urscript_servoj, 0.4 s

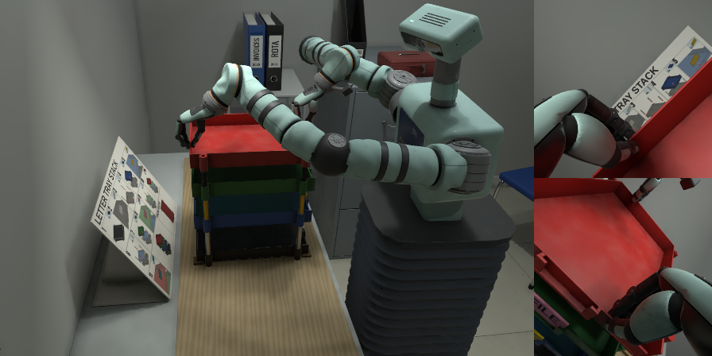R joints 99 58 -54 134 123 -126 136, 375 -88 338, 0 0 -100, 100 7 0, 0, tips 15 33 104, 19 43 105, 6 43 106. L joints 99 27 -54 56 80 -98 80, 677 48 353, 11 0 -99, -99 -6 -11, 0, tips 13 -34 103, 18 -44 105, 3 -45 104. Torso joints 269. Base. Camera 564 1072 888, -7 -85 -53, -100 6 3
servoj([1.7220, 1.0084, -0.9417, 2.3474, 2.1518, -2.1937, 2.3772]) # right
rq_move(255) # right
set_thumb([0.015, 0.033, 0.104]) # right
set_index([0.019, 0.043, 0.105]) # right
set_middle([0.006, 0.043, 0.106]) # right
servoj([1.7289, 0.4708, -0.9385, 0.9813, 1.3979, -1.7117, 1.3892]) # left
rq_move(255) # left
set_thumb([0.013, -0.034, 0.103]) # left
set_index([0.018, -0.044, 0.105]) # left
set_middle([0.003, -0.045, 0.104]) # left
set_torso([0.269])
set_base([0.000, 0.000, 0.0000])

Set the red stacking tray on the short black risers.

servoj([1.7314, 1.0071, -0.9453, 2.3456, 2.1580, -2.1934, 2.3815]) # right
rq_move(247) # right
set_thumb([0.014, 0.029, 0.105]) # right
set_index([0.018, 0.046, 0.105]) # right
set_middle([0.006, 0.046, 0.106]) # right
servoj([1.7332, 0.4685, -0.9374, 0.9776, 1.4010, -1.7157, 1.3885]) # left
rq_move(244) # left
set_thumb([0.013, -0.031, 0.104]) # left
set_index([0.016, -0.047, 0.106]) # left
set_middle([0.003, -0.048, 0.104]) # left
